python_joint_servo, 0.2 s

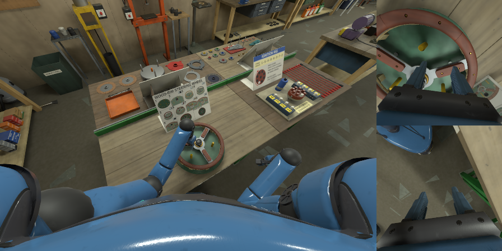R joints 48 -7 121 0 -114 38, 276 -436 105, 0 0 -100, 100 7 0, 58. L joints -31 13 97 0 -110 -1, 447 -2 102, 0 0 -100, 53 85 0, 58. Torso joints 789. Base. Camera 101 -1 848, 55 -1 -83, -2 -100 0
right.servo_j([0.840, -0.129, 2.116, -0.003, -1.988, 0.661])
right.gripper.move(0.058)
left.servo_j([-0.534, 0.219, 1.697, 0.002, -1.913, -0.021])
left.gripper.move(0.058)
torso.move(0.789)
base.move(0.000, 0.000, 0.000)

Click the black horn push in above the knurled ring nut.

left.servo_j([-0.450, 0.108, 1.846, -0.001, -1.955, -0.106])
